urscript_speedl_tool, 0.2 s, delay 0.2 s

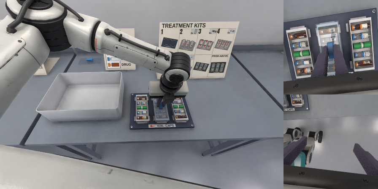R 362 165 84, 0 100 0, 98 0 -17, 128. L 89 435 283, -1 98 21, 100 0 3, 15. Base. Head 10 52. Camera 487, 0 79 61, 100 0 0

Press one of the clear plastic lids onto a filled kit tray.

speedl(in_tool([0.000, 0.000, 0.000, 0.00, 0.00, 0.00]), a=5) # right
rq_move(0) # right
speedl(in_tool([0.001, -0.005, -0.004, 0.00, 0.00, 0.00]), a=5) # left
rq_move(241) # left
set_base([0.000, 0.000, 0.00])
set_head([0.00, 0.00])
